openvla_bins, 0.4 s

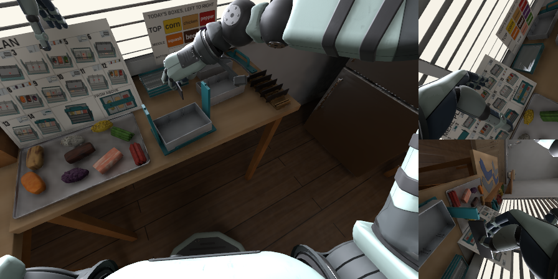R -83 -141 441, -33 10 94, -87 34 -34, 0, tips 12 33 104, 20 44 105, 5 45 105, -8 36 47. L -330 -225 372, 0 57 82, 16 81 -56, 81, tips 13 10 103, 18 -89 104, 3 -89 105, -11 -90 102. Base. Head -4 55. Camera 503, 0 -57 -82

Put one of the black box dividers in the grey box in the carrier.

108 166 171 129 117 109 1 128 128 128 128 128 128 128 128 128 128 128 128 128 128 128 128 128 128 255 128 128 128 128 128 128 128 128 128 128 128 128 128 128 128 128 128
